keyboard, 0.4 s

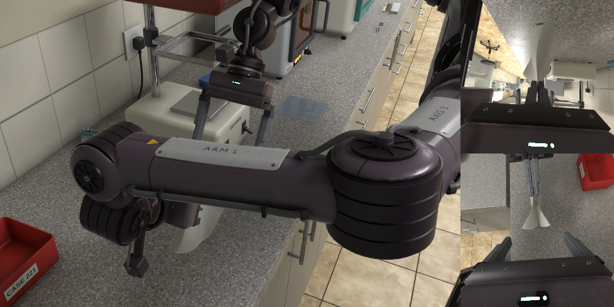R 2 451 687, -23 85 -48, -90 0 44, 109. L -54 474 571, 37 49 78, -90 0 43, 3. Camera 647, 1 57 82, 100 -2 0

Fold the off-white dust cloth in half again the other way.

L> x1
